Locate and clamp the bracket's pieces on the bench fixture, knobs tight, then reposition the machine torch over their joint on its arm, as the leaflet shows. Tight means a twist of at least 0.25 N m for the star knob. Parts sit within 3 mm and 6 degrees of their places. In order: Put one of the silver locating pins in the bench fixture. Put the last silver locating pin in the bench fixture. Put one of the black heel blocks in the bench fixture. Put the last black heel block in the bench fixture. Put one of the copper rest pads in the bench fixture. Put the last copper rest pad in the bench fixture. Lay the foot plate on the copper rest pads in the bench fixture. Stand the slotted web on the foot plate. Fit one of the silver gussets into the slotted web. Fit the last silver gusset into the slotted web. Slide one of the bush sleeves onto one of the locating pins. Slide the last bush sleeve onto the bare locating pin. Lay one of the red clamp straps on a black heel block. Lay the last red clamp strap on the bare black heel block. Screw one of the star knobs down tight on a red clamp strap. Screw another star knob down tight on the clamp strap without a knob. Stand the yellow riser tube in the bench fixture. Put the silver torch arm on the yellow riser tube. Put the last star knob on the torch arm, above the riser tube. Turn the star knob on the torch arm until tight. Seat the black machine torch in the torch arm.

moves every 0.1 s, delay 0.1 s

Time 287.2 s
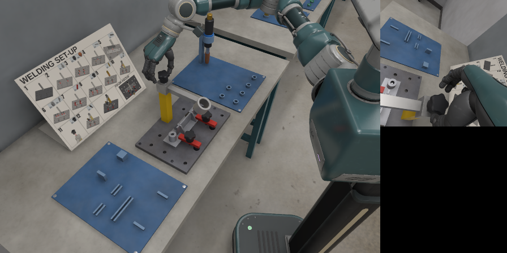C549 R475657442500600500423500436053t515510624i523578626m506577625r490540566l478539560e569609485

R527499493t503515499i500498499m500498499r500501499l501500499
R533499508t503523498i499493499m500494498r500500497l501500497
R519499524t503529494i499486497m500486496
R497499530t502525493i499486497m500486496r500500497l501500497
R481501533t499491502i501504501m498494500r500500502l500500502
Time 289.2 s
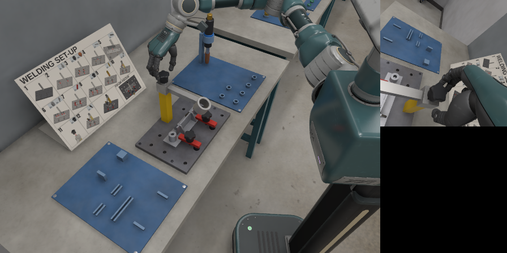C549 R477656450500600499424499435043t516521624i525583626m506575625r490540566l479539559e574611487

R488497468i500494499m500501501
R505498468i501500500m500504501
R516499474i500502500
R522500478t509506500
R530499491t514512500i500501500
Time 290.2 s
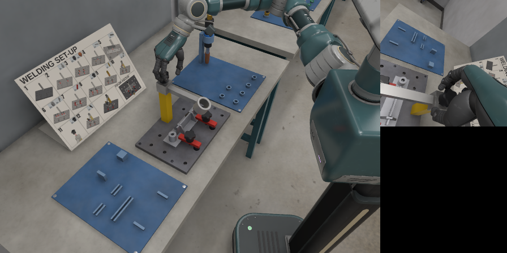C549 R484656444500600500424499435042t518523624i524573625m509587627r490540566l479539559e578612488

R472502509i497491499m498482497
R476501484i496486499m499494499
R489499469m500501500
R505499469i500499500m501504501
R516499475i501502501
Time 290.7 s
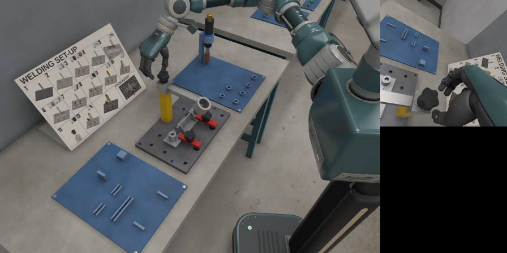C549 R472657445500600500423500436037t513519625i523571625m506570625r490540566l479539559e568607485

R522499478t510506500
R530499491t514513500
R532499507t511515499
R518500524t502505500
R498500530t498499500
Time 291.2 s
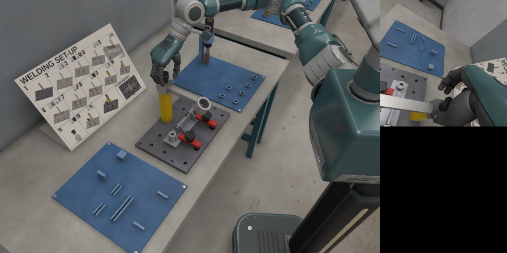C549 R484657439500600500423500436036t518522624i524573626m507573625r490540566l479539559e577611487

R481501531m498495499
R473502529m496485497e485492496
R470502512t499499500i497493499m496481497e477487493
R472500488i496486498m499491498e471486490
R482498479m500500501e478490492
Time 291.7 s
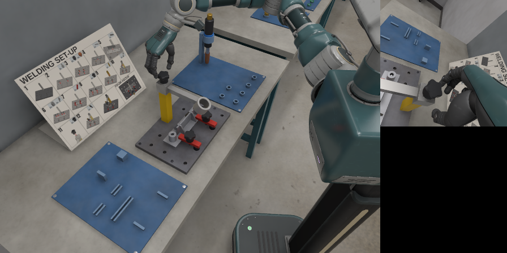C549 R475657451500600499423500436038t516521624i525577626m506572625r490540566l479539559e572609486

Ri500499500m501504501
R500498496i501502501
Rm500502500
R502500498
R506500489
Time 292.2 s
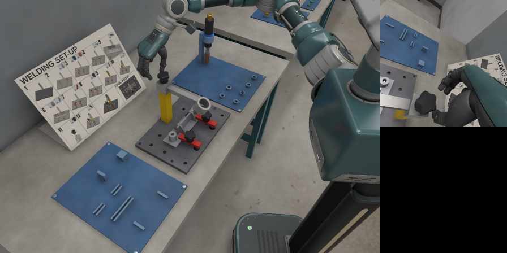C549 R471656446500600500423500436037t515521624i524573626m507573625r490540566l479539559e567607484

R512501479
R519501474
R525501476t511503501
R534501490t515510501
R535502508t515515500
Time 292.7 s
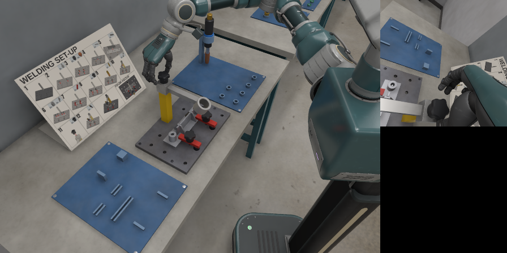C549 R477657440500600500423500436049t506509624i524573626m506573625r490540566l479539559e570608486

R519501525t504505500
R498500531t499500500
R480501531
R471502529m496485498e482490495
R469501511t499499500i497494499m496479496
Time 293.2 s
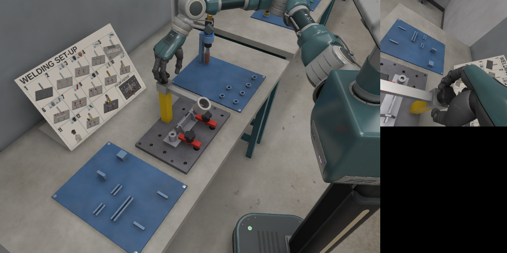C549 R482657445500600499425499434047t516522624i527579626m509589627r490540566l479539559e577612487

R474500486i496486499
R489497469i498492499m500499500
R504497468i500499500m500503501
R515498474m501504501
R521499479t509506500
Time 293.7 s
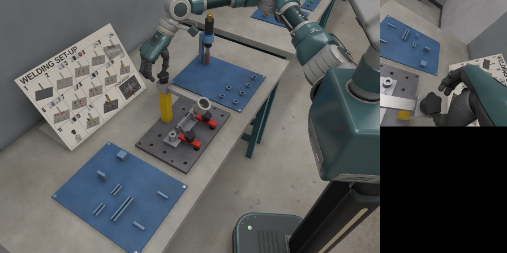C549 R473657443500600500423500436041t507515624i523571625m506571625r490540566l479539559e568607485

R530499492t513513500i500501500
R533500509t510514499
R518501524t502504500
R497501529t498499500
R480501530e489492497
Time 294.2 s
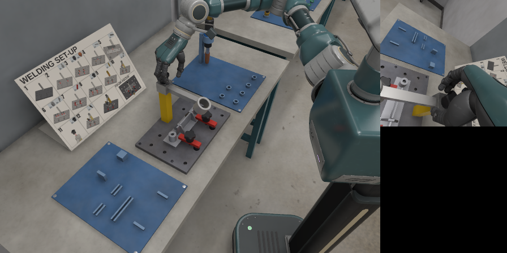C549 R486657442499600500423499436038t518523624i524573625m508579626r490540566l479539559e579612488

R472502527m496485498
R469502509m496481497
R473502483i497487499
R487498467m499500500
R503497467i500499500m500503501
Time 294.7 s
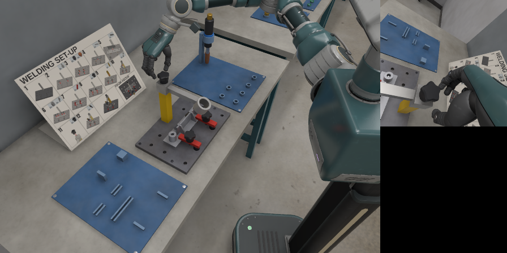C549 R473658448500600499423500436035t515521624i524573625m506569624r490540566l479539559e569607485

R515498474i500501500
R522499479t511508501m501502501
R531498491t516514501i500501500
R534498508t517519500m500501500
R518499525t506508500
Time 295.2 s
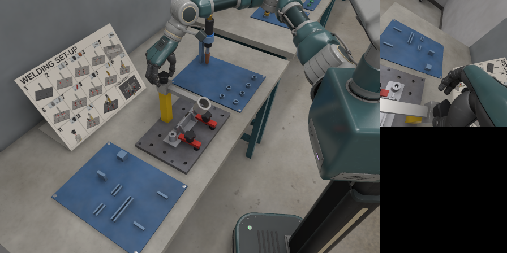C549 R480657438500600500423500436042t513516625i524573625m507573625r490540566l479539559e572608486

R498500531t499499500
R482501531e493494498
R478503527t497497500m497486498
R487503506t498498500m498483497
R499502481501498500500i496486499m499492498
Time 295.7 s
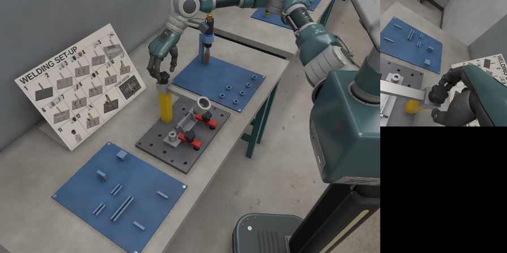C549 R478657448500600499424499435044t516521624i527584626m506577626r490540566l479539559e575609487

R504499476501482500500i498486499m500499500e484501496
R504499485501463500500i500488499m500503501e475507494
R502500494500451499500i500491499m501503501e464505489
R502500498500445499500i500493499e455499483
R500499500500442500500i500495499m501501500
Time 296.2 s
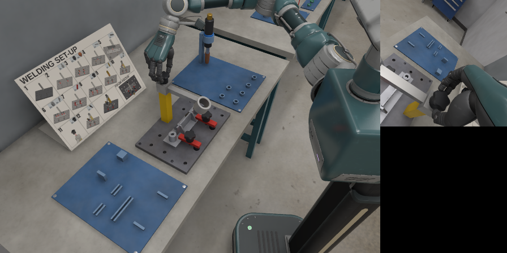C549 R478658444500600501457501410037t515520624i523571625m506573625r490540566l479539559e565610484

R500499500499441500500i500496499
R500499499499456499500i500497499e460498476
R501499499500478499500i500497499m500499500
Ri500498499
Ri500499500
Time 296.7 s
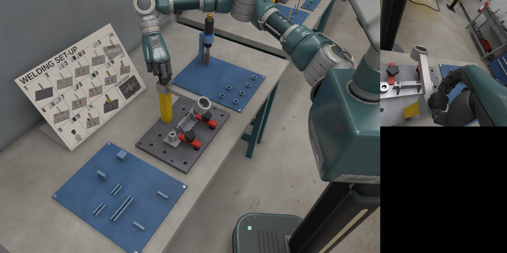C549 R478657444500600499536499407037t515520624i524570625m507574625r490540566l479539559e546609474

R501500499i500499500
Rt500505500i500501500m500495500
Ri500501500
Rt500505500m500498500
Rt501507499i500497500m499496499
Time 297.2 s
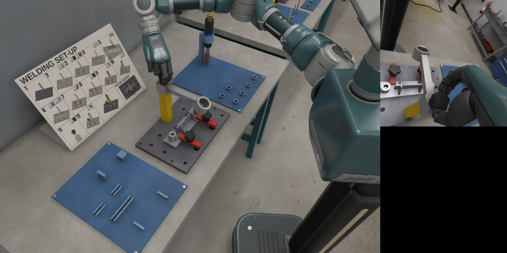C549 R478657444500600500537500407033t515523624i524571625m506571626r490540566l479539559e545609474

Rt502520495i499490498m499490496r500501498l500501498
Rt503531489i498484496m499484493r500500497l501500497
R501500498500511500500t503532488m499483493l501501497
R501499499500527500500t502529490m500484494r500500497l501501498
R501499499500539501500t502525492i498488497m500487496r500500497l501500498
R501499499501542501500t502528491i498486497m500485495l500500498e536501519
R501499499500543501500t504531489i498485496m499483494r500500497l500500498
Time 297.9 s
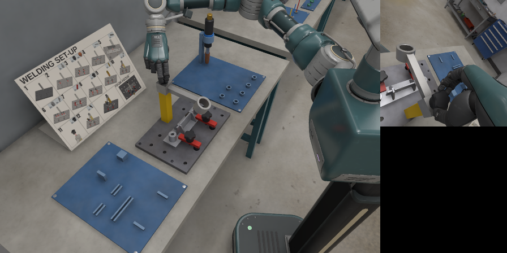C549 R478657444500600500498500400031t514524624i524570625m506571625r490540561l479540555e553610479

R500500499500543500500t505532488i498484495m499482493l500500498
R500500500500543500500r500501497l500501498
R500500500500543500500l500501498
R500500500501543501500t508533488i497485496e525500507
R500500501501543501500r499501499l500501499
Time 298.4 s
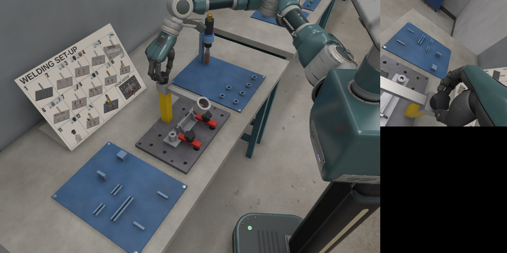C549 R478658444501600500429500429030t510524624i525568625m507571625r491541557l479541552e570611486

R499499501500536501500t512533488
R499499502500526500500
R501500500500500500500t516533488i497487496m498481493r500501499
R501500500t517533488
Rt518534488r500501499
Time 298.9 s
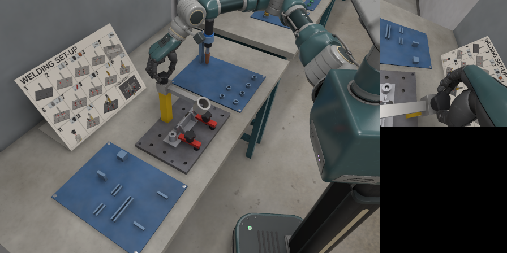C549 R478657443500600499410499456030t508524624i524567625m506571625r490542556l478542551e575611487

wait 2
Rt516533489m499482494
Rt508516496i498493498m500491497
Rt499500500i500500501m500499500
Rt500499500i500501500m500501500
Rt501499500i500502500m500501500
Rt501499500m500502500
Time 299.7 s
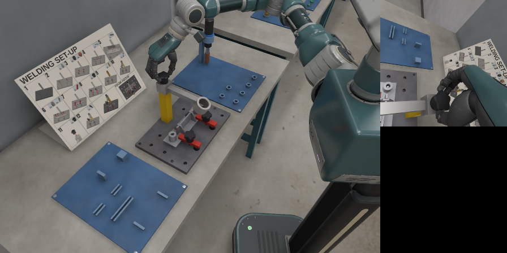C549 R478657443500600499410500456033t507522624i525569626m506572626r490542556l478542551e575611487

Rt501497500i500503500m500503500
Rt503490500i499509500m500509500r500498503l500499503
R501499498t505488500i499515499m500511499r500498506
Rt505492501i499511500m500507500r500498506l501498506
Rt503497500i500504500m500502500r500500503
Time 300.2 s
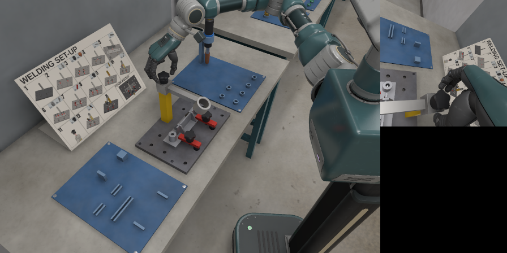C549 R478658444500600499410500456051t511514624i524579625m506581626r490541559l478541553e575611487

Rt502500500m500499500r500500502l500500503
Rr500500502l500500502
R501493498i500499500r500500502l500500502
R501484498r500500502
R503478503r500500502
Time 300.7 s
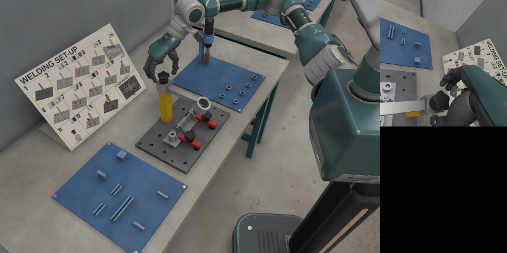C549 R478656443500600499410500456056t515511624i524583625m506583625r490540564l479539559e575611487

R507477510
R513480524
R518483537
R522486546
R523488549
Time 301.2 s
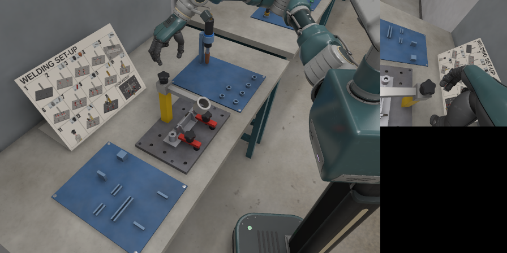C549 R484646455500600499410500456056t515511624i524583625m506583625r490540566l479540559e581613488

R523489549501499500500
R523491549
R523491550
R524492552
R524494553
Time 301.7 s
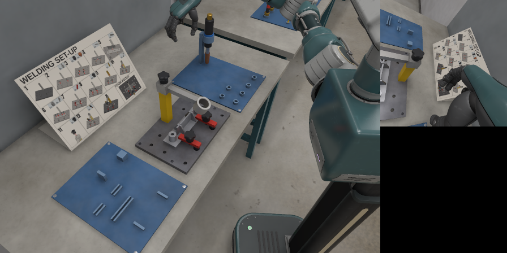C549 R496641482500600500410499456056t515511624i524582625m506583625r490540566l479540559e592619489

R523497551
R523498550
R524498550501499499500
R526498551
R527500550
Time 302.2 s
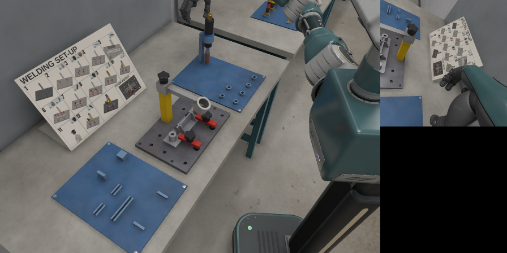C549 R508640510500600500411500455056t515511624i524582625m506583625r490540566l479540559e596621489

R526504548
R523508547
R518512538
R513515525
R508512511
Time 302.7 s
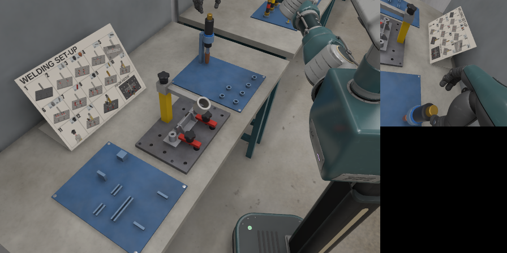C549 R519644533500600500411500455056t515511624i524582625m506583625r490540566l479540559e592618489

R504505503501500500500
hold
hold
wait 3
R501498497
hold
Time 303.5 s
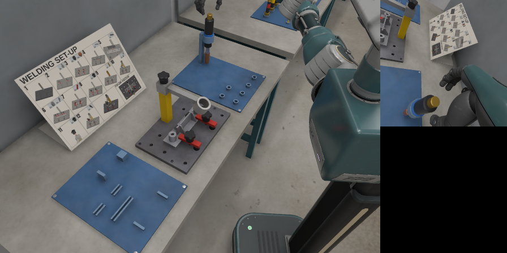C549 R521646535500600500411500455056t515511624i524582625m506583625r490540566l479540559e592618489

R501498497
hold
hold
R502510498
R503521499
R503529500
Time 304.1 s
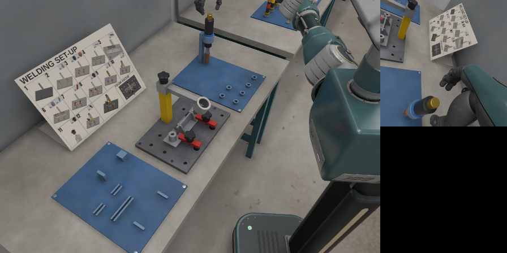C549 R520647535500600501411500455056t515511624i524582625m506583625r490540566l479540559e592619489

R502530500
R502528499
R502523498
R501513497
hold
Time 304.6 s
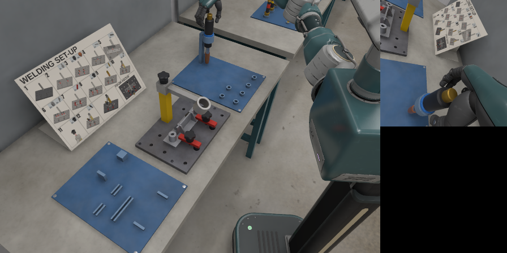C549 R521662536500600500411501455056t515511624i524582625m506583625r490540566l479540559e596621489

hold
hold
Rt500505500i500495500m500495500
hold
Rt500505500i500495500m500495500
Rt500504500i500495500m500495500
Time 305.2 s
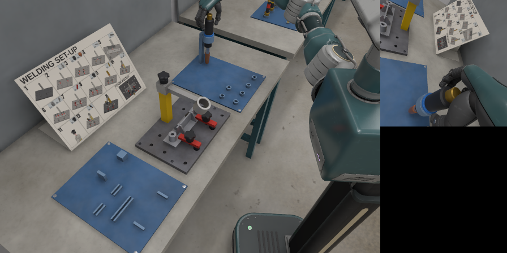C549 R521663535500600500411500455050t515515624i524579625m506579625r490540566l479540559e596621489

Rt500504500i500495500m500495500
Ri500495500m500495500
Rt500504500i500495500m500495500
Ri500496500m500495500
Rt500504500i500495500m500495500
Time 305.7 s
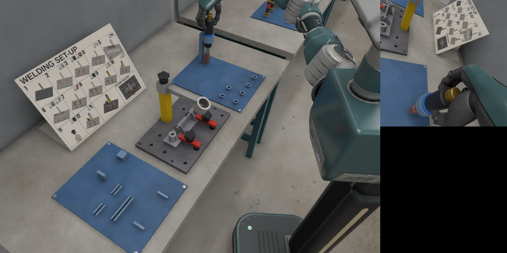C549 R521663535500600500411500455037t515520624i524572625m506572625r490540566l479540559e596621489

Rt500504500i500501500m500499500
Rt500505499i499497499m500497499
Rt502518496i498491498m500491497r500500498l500500498
Rt503529491i498484496m499484494r500500497
Rt503533488i498482495m499483493l501500497
Rt503534488i498481495m499482493r500500497
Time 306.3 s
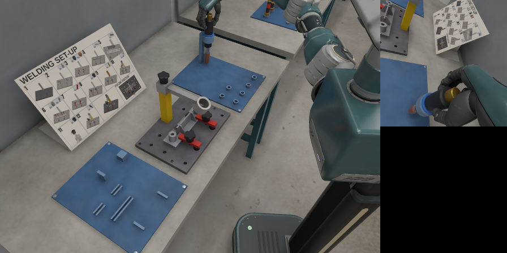C549 R521663535500600500411500455030t515524624i524569625m506568625r490540563l479540557e596621489

Rr500500497l501501498
Rl500500498
Rr500500497l500500498
hold
Rt503534487r500501497l500501498
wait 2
R502492498r500501499l500501498
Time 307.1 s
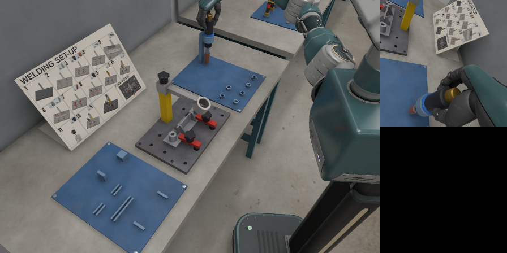C549 R521663535500600500411500455029t515524624i524569626m506568625r490541558l479541553e596621489

R502484498500499500500
R501476497
R501471496i497481494r499501499
R502472496
R501475496
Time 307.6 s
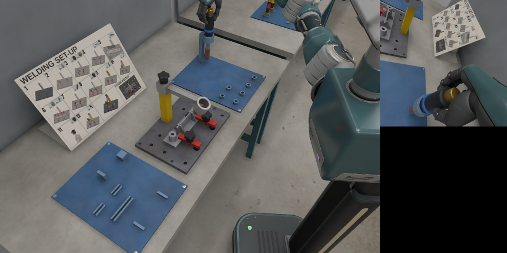C549 R521656535500600500411500454029t515524624i524569626m506568625r490542557l478542551e595621489

R501476497
R501476498
R502476498
R502476498
R501476497
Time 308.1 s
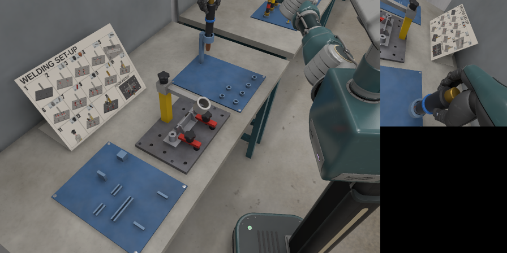C549 R521645535500600500411500454029t515524624i524569626m506568625r490542556l478542551e592618489

R501476497
R501476497
R502476497
R501476496
R501476496
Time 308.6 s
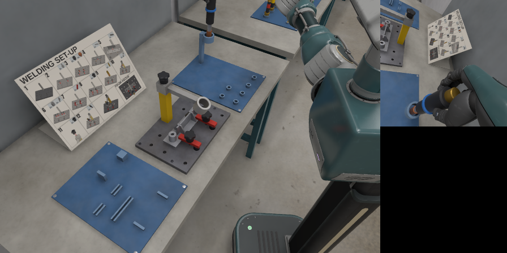C549 R522634535500600500411500454029t515524624i524569626m506568625r490542556l478542551e588615489

R500476497500499500500
R499476495500497501500
R494477485501492502500
R489479475503487502500e491489497
R484482466503484503500e495492498
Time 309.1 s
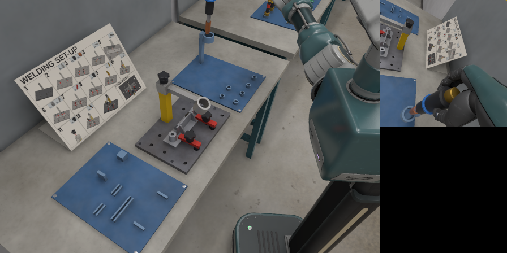C549 R520622533499600500414499449029t515524624i524569626m505568625r490542556l478542551e582610488

R483485460503482503500
R484489456503481503500
R486491454503480503500
R489491453503480503500
R492491453503481503500
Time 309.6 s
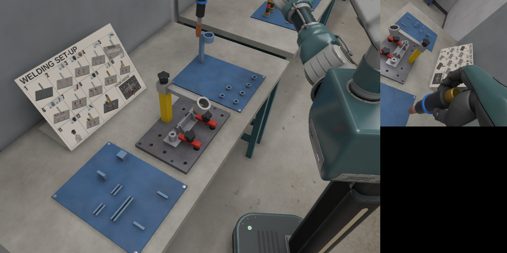C549 R511616513493600505434500425029t515524624i524569626m505568625r490542556l478542551e581609488

R494492454504481503500
R496493455504481503500
R497493455504481502500
R498494455504481502500
R500495454505481502500
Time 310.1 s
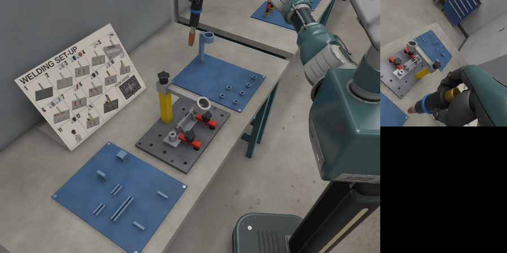C549 R507613491486599510464504407029t515524624i524569626m505568625r490542556l478542551e581610488

R502497453505481502500
R504496453505481502500e497495499
R506496454505481501500
R508495455506482501500
R510496455506482501500
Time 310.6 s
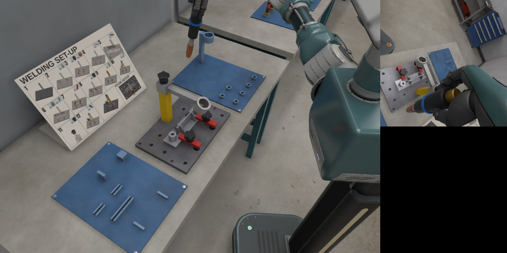C549 R507612467480597513497513401029t515524624i524569626m505568626r490542556l478542551e578608487

R512497455507481501500
R514499456507481501500
R515500457507482500500e491492496
R516500458507482500500e491491496
R518500457507482500500e489490495
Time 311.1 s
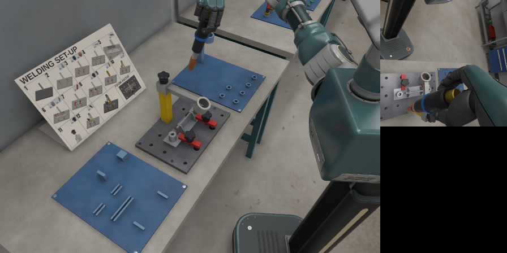C549 R512613445474595518530525408029t515524624i524569626m505568626r490542556l478542551e573605486

R520500456507482500500e487489494
R522500457508482500500
R524500459509482500500
R527501461509483500500
R528503463508483500500
